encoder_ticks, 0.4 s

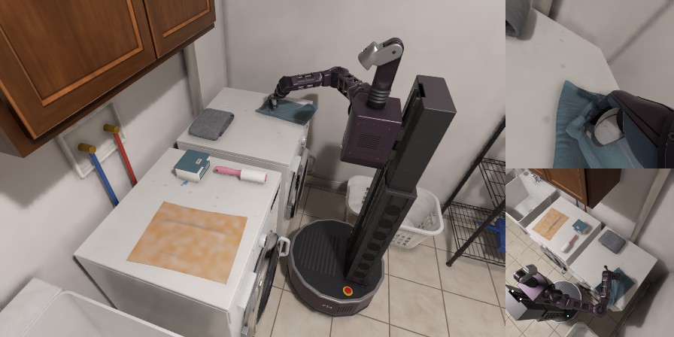R joints 69 70 -76 102 49 -78 78, 508 -381 870, -4 4 -100, 74 -67 -5, 0, tips 13 40 100, 16 51 105, 3 49 104, -11 47 102, -23 49 92. Torso joints 602. Camera 169 944 1672, 24 -70 -67, -95 -32 0
2836,2841,1189,3206,2603,1163,2937,0,13,40,100,16,51,105,3,49,104,-11,47,102,-23,49,92,602

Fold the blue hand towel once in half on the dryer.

2852,2847,1200,3206,2620,1146,2917,0,18,66,83,17,29,96,4,40,100,-11,44,102,-23,46,92,602
